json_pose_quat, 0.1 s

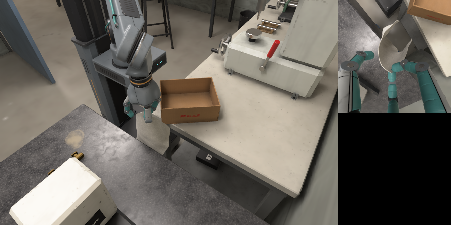R 520 -335 253, 0 4 -100, 93 38 1, 32, tips 0 -58 147, 7 -2 132, -6 -3 132. Camera 866 -655 771, -43 53 -73, 80 60 -3
{"arm": {"position": [0.520, -0.335, 0.253], "rotation": [0.011, -0.558, -0.830, -0.015], "gripper": 0.032, "thumb": [0.000, -0.058, 0.147], "index": [0.007, -0.002, 0.132], "middle": [-0.006, -0.003, 0.132]}}

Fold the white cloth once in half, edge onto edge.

{"arm": {"position": [0.517, -0.363, 0.224], "rotation": [0.019, -0.561, -0.827, -0.029], "gripper": 0.034, "thumb": [0.000, -0.059, 0.147], "index": [-0.007, -0.004, 0.123], "middle": [0.008, -0.004, 0.122]}}
